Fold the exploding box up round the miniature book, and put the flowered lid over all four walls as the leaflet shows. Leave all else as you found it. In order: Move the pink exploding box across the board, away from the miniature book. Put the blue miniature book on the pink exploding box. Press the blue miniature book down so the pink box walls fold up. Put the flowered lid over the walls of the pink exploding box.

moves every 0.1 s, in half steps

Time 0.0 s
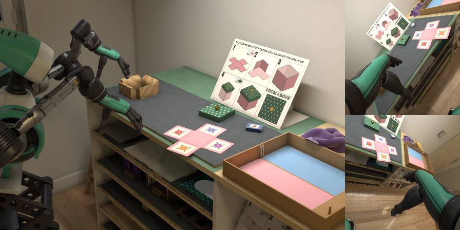C525 R457666592500600500597500523096t515488623i521606624m504606625r487607622l472604602e392637513 L440661697500600501402500478096t515512623i521394624m504394625r487393622l472396602e385665750

hold
B500498501
B501492505
R500500498 B501484511
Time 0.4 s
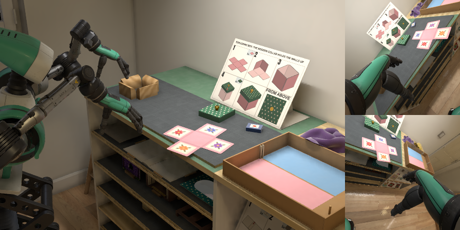C525 R458666592500600499597500524096t515488623i521606624m504606625r487607622l472604602e393637512 L440661696501600500403501477096t515512623i521394624m504394625r487393622l472396602e385665749

B502476516
L500498494 B502469520
B503462524
B504455529
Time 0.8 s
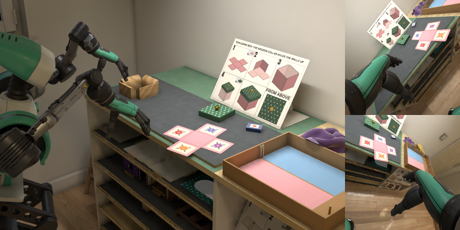C525 R465666585500600500595500530096t515488623i521606624m504606625r487607622l472604602e404637503 L439661688500600500404501471096t515512623i521394624m504394625r487393622l472396602e381665739

B505449533
B505445536
B505441538
B506437541
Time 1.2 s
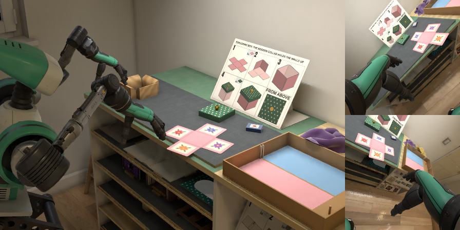C525 R477666576500600500591500541096t515488623i521606624m504606625r487607622l472604602e425637488 L440661675500600500408501460096t515512623i521394624m504394625r487393622l472396602e377665720

B507435542
B507434542
B506434543
B506436543
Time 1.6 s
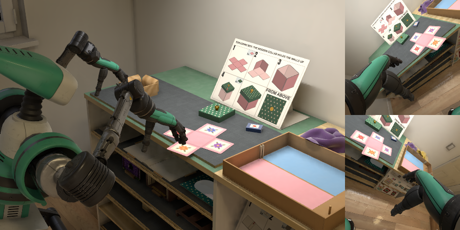C525 R493667567500600500585500552096t515488623i521606624m504606625r487607622l472604602e453637473 L444661661500600501414500448096t515512623i521394624m504394625r487393622l472396602e375665697

B506438541
B506440538
B505444536
B505449533
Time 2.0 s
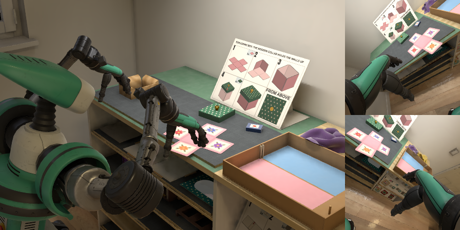C525 R508667560500600500579500562096t515488623i521606624m504606625r487607622l472604602e479637463 L448661648500600501421500439096t515512623i521394624m504394625r487393622l472396602e375665676

B504454530
B503460526
B502467521
B502475516
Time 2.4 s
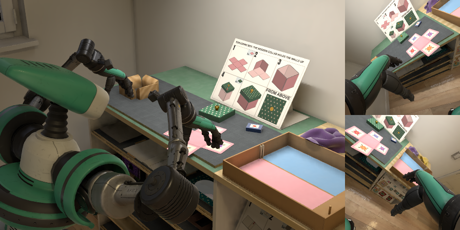C525 R518667557500600500574500567096t515488623i521606624m504606625r487607622l472604602e497637457 L452660640500600501426501433096t515512623i521394624m504394625r487393622l472396602e377665662

B501483511
B501491506
hold
hold
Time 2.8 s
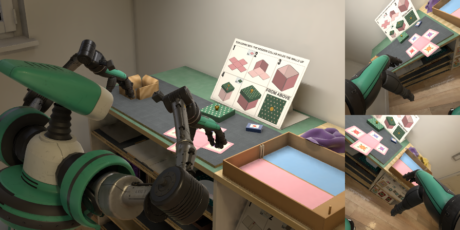C525 R520666557500600500573500569096t515488623i521606624m504606625r487607622l472604602e503637456 L452661639500600501427500432096t515512623i521394624m504394625r487393622l472396602e378665658

hold
hold
hold
hold
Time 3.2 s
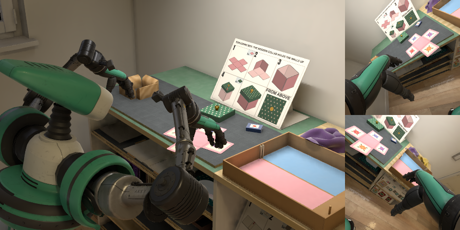C525 R520666557500600500573500569096t515488623i521606624m504606625r487607622l472604602e503637456 L452661639500600501427500432096t515512623i521394624m504394625r487393622l472396602e378665658

R504496500502500502500
R514490499506498504500
R526484496512498507500e507528490
R536482495515496509500e509538489
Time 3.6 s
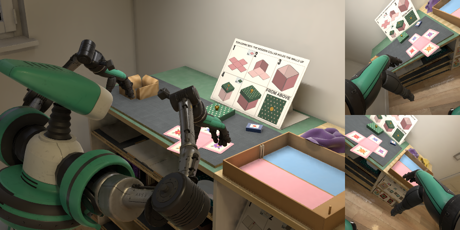C525 R523664557496600506572499569096t515488623i521606624m504606625r487607622l472604602e504640455 L452661639500600501427500432096t515512623i521394624m504394625r487393622l472396602e378665658

R546478495519494509500e511548487
R557480494523494512500e515558491
R565482495527492514500e520570495
R570488497531488514500e524576504
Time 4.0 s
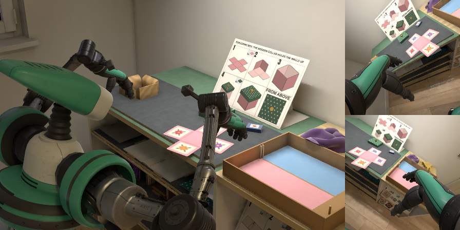C525 R536660557485596524568492573096t515488623i521606624m504606625r487607622l472604602e507653454 L452660639500600501427501432096t515512623i521394624m504394625r487393622l472396602e378665658

R576498501533484512500e527582512
R577510512533482510500e534588531
R576522526535480511500e535590543
R571532547535478509500
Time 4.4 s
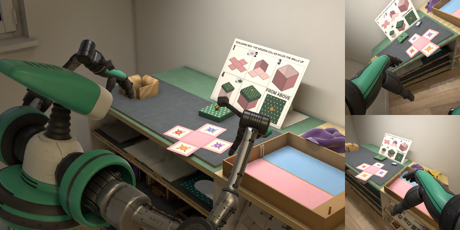C525 R552663561471585544558478579096t515488623i521606624m504606625r487607622l472604602e514672460 L452661639500600501427501432096t515512623i521394624m504394625r487393622l472396602e377665658

R565542569532476506500e539576575
R552544592530474502500e538564589
R532548613528474498500e533554601
R513550631525472494500e528542610
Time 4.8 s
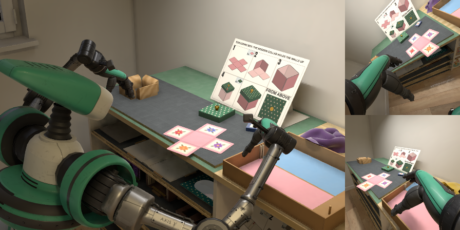C525 R561672584460574554541462583096t515488623i521606624m504606625r487607622l472604602e522686480 L452660639500600501427501432096t515512623i521394624m504394625r487393622l472396602e378665658

R493544648523472490500e526524618
R474538659519472485500e517510622
R456530661514472479500e509496621
R441522656512474475500e502482616
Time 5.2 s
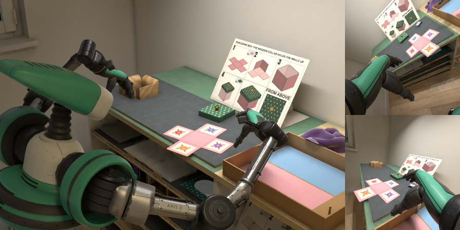C525 R553680618456572553516448584096t515488623i521606624m504606625r487607622l472604602e526688507 L452661639500600501427500432096t515512623i521394624m504394625r487393622l472396602e378665658

R433516646510476473500e494476610
R428508631508478471500e487468601
R427508617504480468500e481466591
R433502601504484468500e478462579
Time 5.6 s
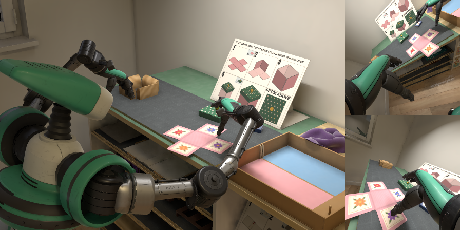C525 R538683646463579549489444582096t515488623i521606624m504606625r487607622l472604602e523681530 L452661639500600501427500432096t515512623i521394624m504394625r487393622l472396602e378665658

R440500584504486468500e477464567
R449496566504488470500e478468555
R458498551502490476500e479474545
R469496540501492482500e482476533
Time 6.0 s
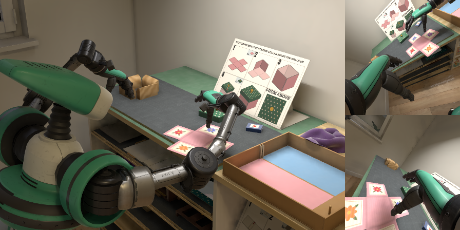C525 R527683660475584548470446579096t515488623i521606624m504606625r487607622l472604602e517674544 L452661639500600501427500432096t515512623i521394624m504394625r487393622l472396602e378665658

R478496526503496486500
R489498513503498492500
R496498504
hold
hold
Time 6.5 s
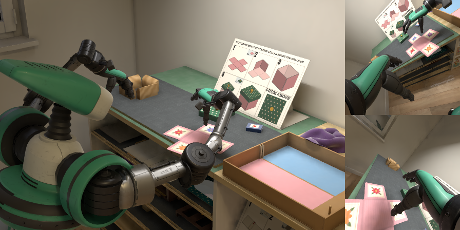C525 R525683663478585549466447577096t515488623i521606624m504606625r487607622l472604602e515672547 L452661639500600501427500432096t515512623i521394624m504394625r487393622l472396602e378665658

hold
R500510500t500504501i500495501m500495500r500495500l500497502 L519508493511498491500i500502501r500505500l500503502e490490499
R502520502500500498500t500507501i500493501m500492500r500492500l500495503 L539518487522496480500t500491502i500505501m500503500r500506500l500504502e484482499
R502524500t500511501i500489501m500488500r500488500l500491504 L549522486526494476500t500498501i500502501m500502500r500501500l500501501e488480499
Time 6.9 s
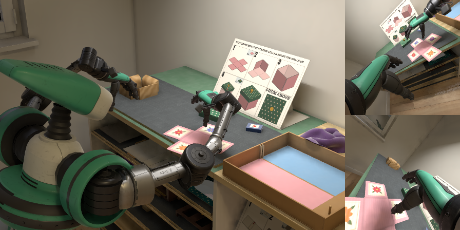C525 R525686663479585549466447577091t515494624i521599625m504600625r488600622l472600605e515673547 L458663638509599511429514431096t515507624i521398625m504395625r488398622l472399604e376663658

R500526498t500513500i500488500m500488500r500488500l501491504 L551524488526494476500t500495501i500505500m500507500r500504500l500503502e504490500
R500524498t500512500i500489500m500488500r500488500l501493503 L553520490526494476500t500495500i500506500m500511500r500505500l500506503e520500501
R500528498t500512500i500489500m500488500r500488500l500492502 L553520490526494476500t500492500i500507500m500512500r500508500l501507503
R500524498t500513500i500489500m500488500r500488500l500488502 L551518488526496474500t500489500i500509500m500510500r500511500l501508503
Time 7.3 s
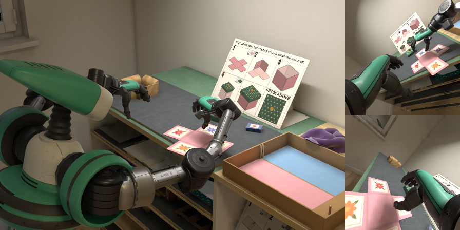C525 R525691663479585549465447577063t515508624i521586626m504586625r488586622l473590609e515676546 L469667637523593528435536433082t515502625i521404625m504406625r488403622l472404607e380663658

R498526498t500512500i500489500m500488500r500488500l500486501 L547520483526496476500t500490500r500507500l500508503
R496526498t500510500i500488500m500488500r500488500l500488500 L547520485524494476500t500495500i500510500m500505500r500505500l500508502
R498524500t500509500i500488500m500488500r500488500l500490500 L551520488526494476500t500495500i500506500m500507500r500507500l500507501
R500526500t500509500i500487500m500488500r500488500l500489500 L551522490526496476500t500492500i500505500m500505500r500511500
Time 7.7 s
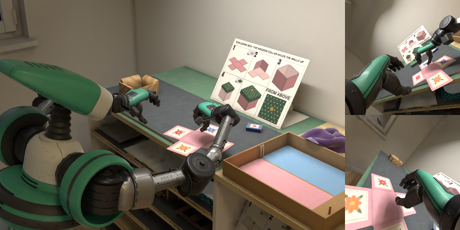C525 R525697662479585549466447577031t515523625i521568626m504568625r488568622l472572610e515680545 L482672635538578549448562441061t515492625i521416625m504416625r488415622l473416610e390666657

R500524500t500510500m500489500l500488500 L549526489524496478500t500490500i500507500m500506500r500506500l500503500
R500514500t500510500i500493500m500495500r500494500l500495500 L547532489522496480500t500491500i500505500m500505500r500505500l500504500e545516489
Rt500503499i500496499m500498499l500496500 L545538489517496483500t500497500i500505500m500505500r500505500e543516487
R498500498t501515495i500489497m500494498 L543544491513498487500t500497500i500505500m500505500r500505500l500503500e539520487
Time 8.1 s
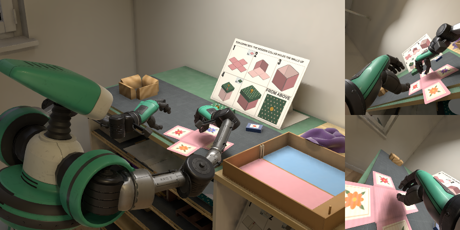C525 R525700662479585549466447577012t515532624i521559625m504560625r488560622l472563610e515681545 L492679633547565560459576450046t515483625i521423625m504422625r488423622l472420610e400670655

Rt500501500i500499500m500499500 L539550493509498491500t500496499i500503500m500501500l500504500e533524488
Rt501510497i500496498m500498499 L535556492t501483497i500508499m500504499e531526488
Rt499494502i500505501m500502501 L531558492t500498500i500502500m500501500r500501500
Rt499496502 L530560494t499505501i500499500m500502500
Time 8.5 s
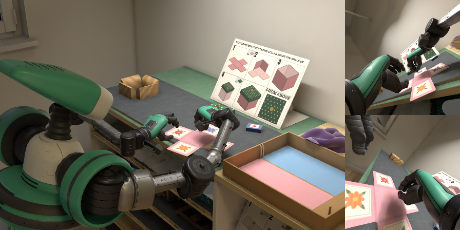C525 R525700662479585549466447577005t515537623i521557624m504558625r488560622l472562610e515682545 L500691632548561563462579452033t516474624i521428625m504425625r488425622l472423610e407676652

Rt499495502 L528556496
L516536497t500504500
L504512498
hold
hold
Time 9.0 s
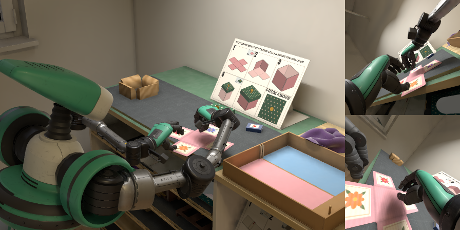C525 R525700662479585549466447577010t515534624i521559625m504559625r488560622l472562610e515681545 L503698631548561563462579452040t515481624i521426625m504426625r488425622l472423610e410680650

hold
hold
R496514502 L494512500
R492528503 L488526499e494504502
R492532503 L490536499502500500500
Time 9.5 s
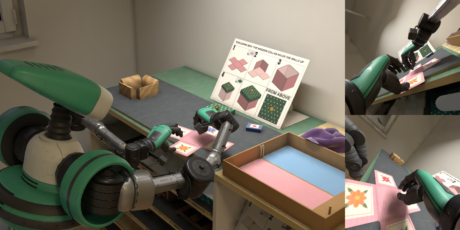C525 R524703663479585549465447577010t515534624i521559625m504559625r488560622l472562610e514683545 L502701631548562562462579452040t515481624i521426625m504426625r488425622l472423610e409681650

R496526502 L496536502
R498520500 L502532506
R500514500 L509524515
R500516502 L515514521
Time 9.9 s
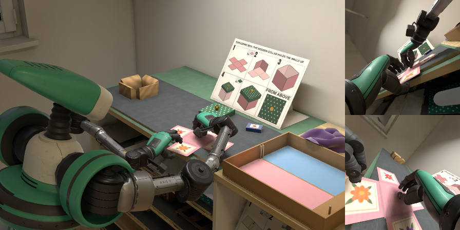C525 R524707663479585549466447577007t515538623i521559625m504559625r488560622l472562610e514685545 L502707633548561563462579453040t515481624i521426625m504426625r488425622l472423610e409683650

R500516504t500496501 L518504523
Rt500493502 L518496523e498490504
R498514502t499491503 L517488521e500486504
R498512502t499490503 L513478517e498486504
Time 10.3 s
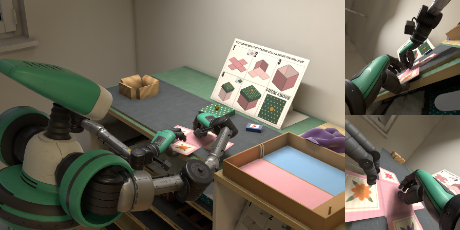C525 R524707663479584549466446577004t515541622i521559625m504559625r488560622l472562610e513685545 L506707637548561563462579453040t515481624i521426625m504426625r488425622l472423610e409682650

Rt499488503 L511472515e498486506
R498512502498498500500t499487504 L511466515e498484506
Rt499486504 L509466513e498484506
Rt500484504 L509464513e498482504
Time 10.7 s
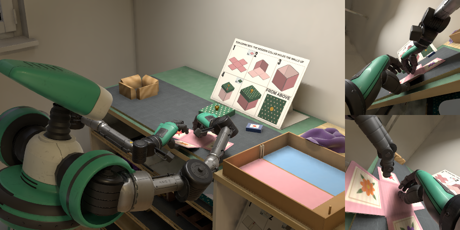C525 R524707663479585549465447577004t515540623i521559625m504559625r488560622l472562610e513685546 L508700640548561563462579453041t515482624i521426625m504426625r488425622l472423610e408679651

R500514502t500483504 L511466515e498484504
Rt500482504 L513470517e498486504
Rt500481503 L515476517t500498500e500488502
Rt500480503 L515480515e500490502
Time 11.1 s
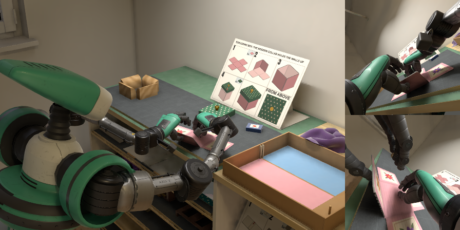C525 R524707663479585549465447577005t515539623i521559625m504559625r488560622l472562610e513685546 L511694644548561563462579453041t515482624i521426625m504426625r488425622l472423610e408676652

L513484513e502492500
Rt500479504
L504498502
Rt500478504
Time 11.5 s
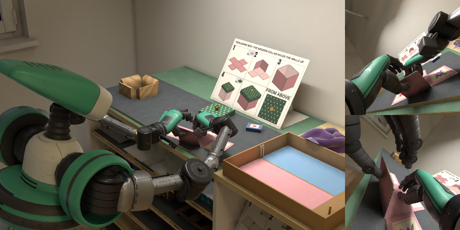C525 R524707663479584549465446577007t515538623i521559625m504559625r488560622l472562610e513685546 L512691645548561563462579453041t515481624i521426625m504426625r488425622l472423610e409675652

Rt501477504
Lt500498500
Rt501476503
Rt501476503 L502502502
Rt501475503 L504502502
hold
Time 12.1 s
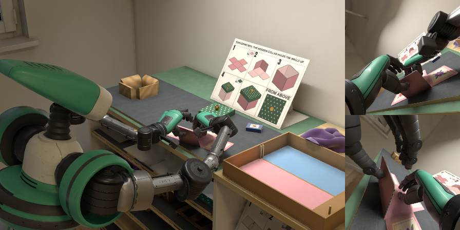C525 R524707663479584549465446577007t515537624i521559625m504559625r488560622l472562610e513685546 L512692645548561563462579453040t515480624i521426625m504426625r488425622l472423610e409675652

Rt501474503
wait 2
Rt502474503 L496512494t500497500i500501500r500505500l500504500
L491524485t501493499i500503500m500501500r500506500l500505500
Rt502474503 L487534479t501492499i500504500m500502500
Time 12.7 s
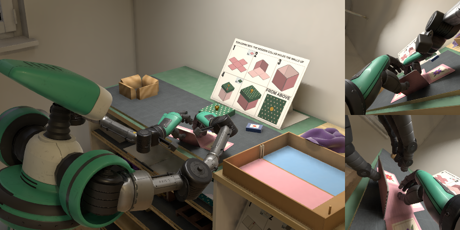C525 R523707663479584549465446577008t515536623i521559625m504559625r488560622l472562610e513685546 L511694644548561563462579453036t515477624i521427625m504426625r488429622l472427610e409676651

L485538479t501492498i500505499m500503499r500503500l500503500
Rt502473503 L487536481t500493498i500505499m500504499r500502500l500503500
L491528485t500493498i500504499r500502500l500503500e502508498
L497516492t500494499i500503500m500503500
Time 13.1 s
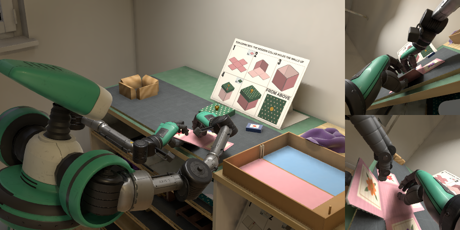C525 R523707663479584549465446577008t515536623i521559625m504559625r488560622l472562610e513685546 L508701639548561563462579453022t516468622i521433624m504430624r488433622l472431610e409680651

L500506498498500500500t499506502i500499501m500500501r500502500l500502500
Rt503473503 Lt499504503i500501501m500505501r500505500l500505500
Lt499502502i500503501m500504501r500505500l500506500
L502500502t500497500i500504500m500505500r500505500l500506500
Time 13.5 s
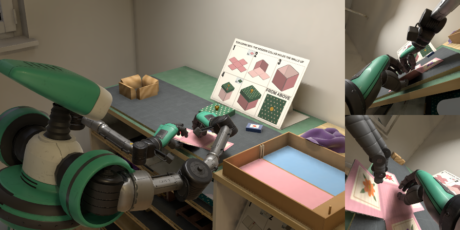C525 R523707663479584549465446577009t515536624i521559625m504559625r488560622l472562610e513685546 L508702639549561562462579452021t515470624i521434625m504434625r488437622l472436610e409680651

Lt500496500i500505500m500505500r500505500l500506500
Lt500496500i500506500m500505500r500505500l500506500
Lm500505500r500505500l501506500
Lt500496500i500506500m500505500r500505500l501506500
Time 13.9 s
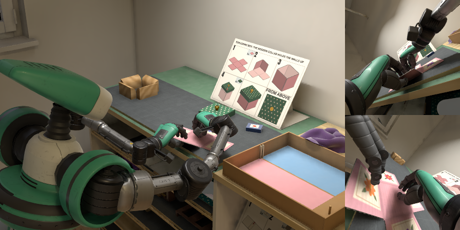C525 R523707663479584549465446577009t515536624i521559625m504559625r488560622l472562610e513685546 L508702639548561562462579452011t515466624i521441626m504440625r488443622l472443610e409680651

Lt500496500i500506500m500505500r500505500
Lt500495500i500506500m500505500r500504500
Lt500495500i500505500m500505500
Lt500498499i500502499m500500499r500503500l500502500
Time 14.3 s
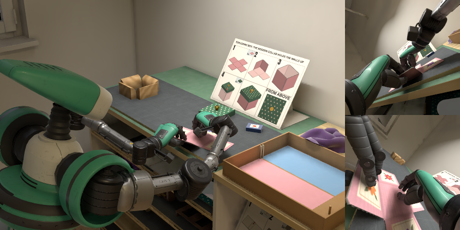C525 R523707663479584549465446577009t515536624i521559625m504559625r488560622l472562610e513685546 L508702639548561562462579452001t515462625i521447626m504446626r488448622l473447610e409680651

Lt501494498i500504498m500500499r500502499
Lt501488496i500506497m500501499r500503499
Lt502484494i500504497m500503499
L500500500
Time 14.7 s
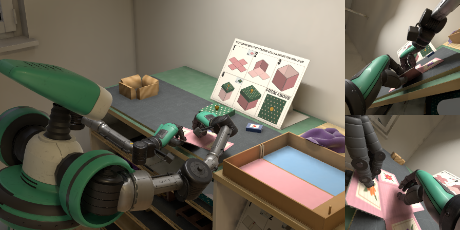C525 R523707663479584549465446577009t515536624i521559625m504559625r488560622l472562610e513685546 L508702639548561562462579452000t515462624i521449626m504448624r487449622l473449610e409680651

Rt503473503 Lt501484495i499507497m500503500r501503499l500502499
Lt501485495i499508497m500503499r501504498
R504512494
R512478479e518488477
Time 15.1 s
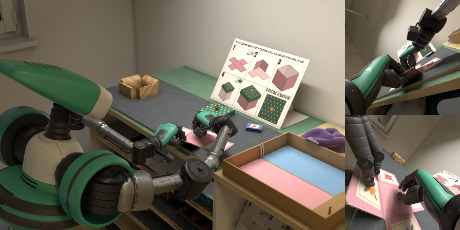C525 R524706663479584549465446577010t516535624i521559625m504559625r488560622l472562610e513685546 L508702639548561562462579452000t515461624i521449625m504448624r488449622l472450609e409680651

R521438463e531472464 L500500500
R527410464t500485501e526460470
R524398470t498512500e517452481 L498496498502500498500r500502499
R525402466500502502500t497522498 L498478498506500494500
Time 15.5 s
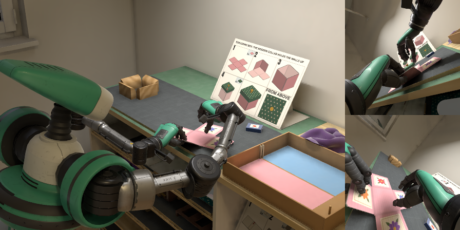C525 R529689656479585549465447577031t517513627i521559625m504559625r488560622l472562610e519677540 L508701639549561563462579453000t515461624i521448625m504448624r487450622l473451609e409680651

R525412458498504502500t498501499i500501500m500502500r500501500l500501500 L500462496511500493500
R530430446496508500500t499510498i500502500 L503454492513502491500
R535446434492512501500t500505498i500503500m500504500r500503500l500503500 L503452490513502489500e506480500
R542466423490518501500i500503500r500503500l500503500 L503448486513504489500e508476501
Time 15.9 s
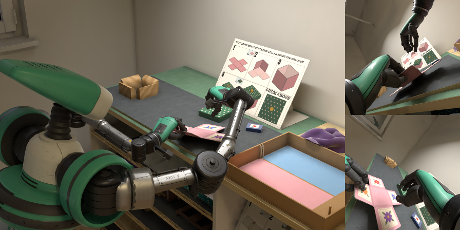C525 R536674645481586547470450581018t515528625i521561625m504562625r488562622l472564610e524670531 L508692638553552567467586460000t515460624i521448626m504448624r487450621l473451609e410677651

R548482415490522501500t500501499i500503500m500503500r500504500l500504500 L505442482513506489500e508476499
R555492410488522503500t500497500i500504500m500504500r500504500l500504500 L508446476511506489500e510480497
R557492408486522503500 L510450469511508491500
R559498408486524503500t500496500i500505500m500504500r500504500l500504500 L511460465509510493500
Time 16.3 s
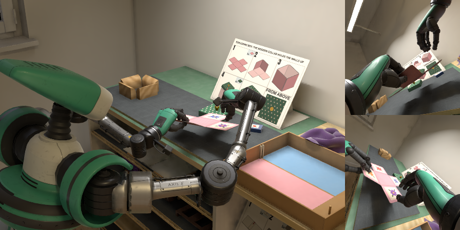C525 R548671625488590542486457589023t515528624i521566625m504566625r488566622l472568610e528668513 L511680633560541569472591470000t515460624i521448626m504448624r487450621l473451609e412672650

R559498408486524503500i500503500e503484428 L513466461507512492500
R559500406486524503500t500495500i500505500m500505500r500505500l500505500e499482430 L517474453504516494500
R557498404486524503500t500497500i500502500m500503500r500503500l500503500 L520480445504518496500
R557498406486524501500t500495500i500505500m500505500r500505500l500505500 L522486443502518498500
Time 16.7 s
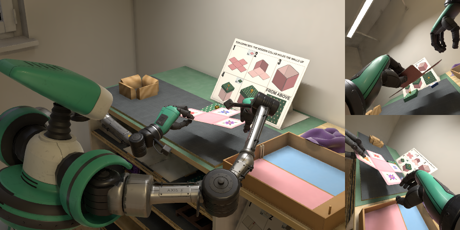C525 R561671605493594534504466594033t515523624i521571625m504571625r487571622l472573610e529665498 L515673623569536563473593476000t515460624i521448626m504448624r487450621l473451609e416670649

R559496408486524501500t500497500i500503500m500502500r500502500l500503500 L522490445500518498500e523494486
R557494412486524503500t500494500i500505500m500505500r500505500l501505499 L524490444500518498500e525492486
R554492414486526503500t500497500i500502500m500502500r500502500l501502499 L524490442502518498500t500486495i499510497m500503499e525494484
R556492414486526501500t500494500i500505500m500506500r500506500l500505500 L524492444502518498500e523498484
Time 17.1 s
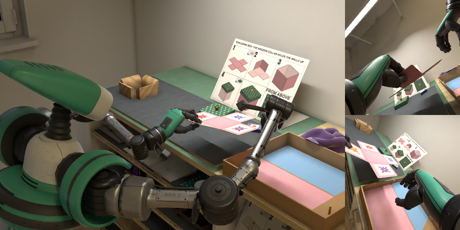C525 R574670585497597525522476594043t515518624i521576625m504576625r487576622l473578609e527663488 L520671610577535554471594481000t515460624i521447626m504448624r487450621l473451609e421669645

R558490414486524501500t500498500i500502500m500502500r500502500l500502500 L522490445500518498500e521496485
R557494412486524501500t500494500i500506500m500506500r500506500l500506500 L520490443500518498500e519496485
R557496410486524501500t500498500i500502500m500502500r500502500l500502500 L518486441502520498500e519494483
R557496406488524501500t500494500i500506500m500506500r500506500l500504500 L520482439502518498500e521492481
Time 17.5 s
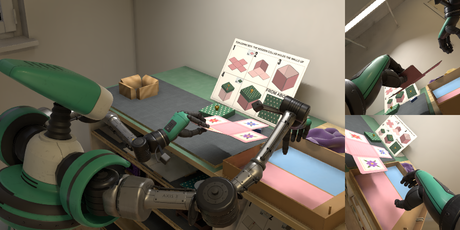C525 R587668565500599516540485590053t515513624i521581625m504581625r487581622l472584609e525661483 L526669597584533543470594486000t515461624i521448626m504449625r487450621l473451609e426668642

R559500406488524503500t500498500i500502500m500502500r500502500l500501500 L522484441500518498500e524496480
R559498410486526503500t500494500i500506500m500506500r500506500l501504500 L524484440500518498500e524494480
R557496412484526501500t500498500i500502500m500501500r500502500l500502500 L520488443500518498500e522494480
R557494412486524501500t500493500i500506500m500506500r500506500l500506499 L510492467i499510496m501503498r501500500
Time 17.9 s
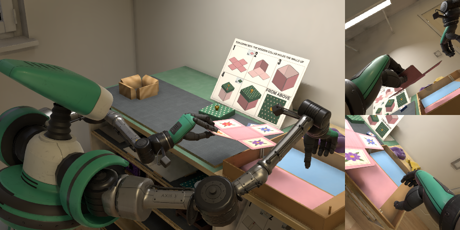C525 R600668544500600506557495582062t515508624i521586625m504586625r487586622l473587609e525658481 L531666584589532531469595490000t515461624i521448626m504449625r487450621l473451609e431667637

R552492416488522501500 L501496490500504500500
R532496448490514499500
R511498485
L500500500
